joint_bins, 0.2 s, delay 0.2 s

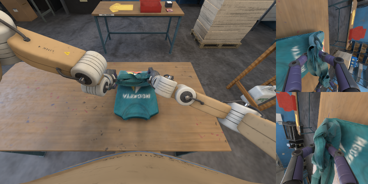R joints 44 19 -68 104 1 -74 -118, 525 -68 206, 81 16 -56, -55 -11 -83, 2, tips 0 -16 146, 0 3 147. L joints 100 11 -115 115 -73 -51 10, 490 121 236, 77 -7 -63, 63 -6 78, 3, tips 0 -6 142, 0 -25 145. Torso joints 585. Base. Head 0 54. Camera 91 0 645, 59 0 -81, 0 -100 0

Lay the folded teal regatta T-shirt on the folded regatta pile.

140 130 96 129 153 128 134 0 128 128 128 128 128 128 125 119 116 130 124 120 146 0 128 128 128 128 128 128 130 128 128 128 128 128
